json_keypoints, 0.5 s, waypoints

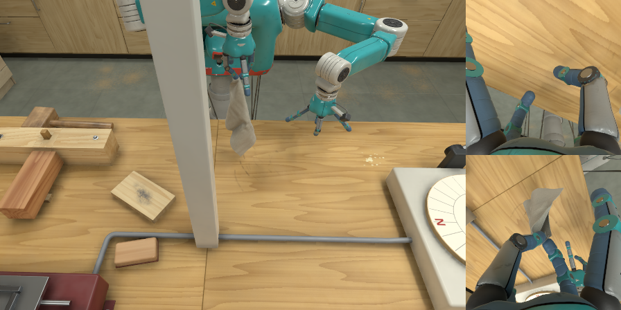R 411 78 1161, -1 -1 -100, -30 95 0, 0, tips 0 -5 123, 75 0 122, 0 8 123, -84 0 118. L 421 331 979, 0 1 -100, 97 -22 0, 38, tips 0 26 123, 96 0 109, 0 -26 123, -95 0 110. Camera 1118 84 1642, -65 -2 -76, -3 100 0
{"right": {"points": [412.1, 78.3, 1281.2, 414.4, 68.0, 1161.2, 408.4, 87.1, 1161.1], "thumb": [0.0, -5.3, 123.5], "index": [75.1, 0.0, 121.9], "middle": [0.0, 7.6, 122.9], "ring": [-83.7, 0.0, 118.4]}, "left": {"points": [420.9, 330.5, 1099.1, 449.1, 324.9, 979.0, 392.3, 337.9, 979.2], "thumb": [0.0, 26.0, 123.1], "index": [96.1, 0.0, 108.6], "middle": [0.0, -25.7, 123.2], "ring": [-94.6, 0.0, 110.1]}}

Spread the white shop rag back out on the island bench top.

{"right": {"points": [412.2, 77.7, 1313.9, 414.5, 67.2, 1194.0, 408.4, 86.3, 1193.9], "thumb": [0.0, 9.2, 114.0], "index": [75.6, 0.0, 121.5], "middle": [0.0, -12.6, 109.8], "ring": [-84.1, 0.0, 118.1]}, "left": {"points": [420.1, 330.8, 1098.7, 449.0, 325.0, 978.7, 391.9, 338.0, 978.6], "thumb": [0.0, 25.1, 122.8], "index": [95.5, 0.0, 108.9], "middle": [0.0, -25.5, 123.2], "ring": [-97.1, 0.0, 107.7]}}
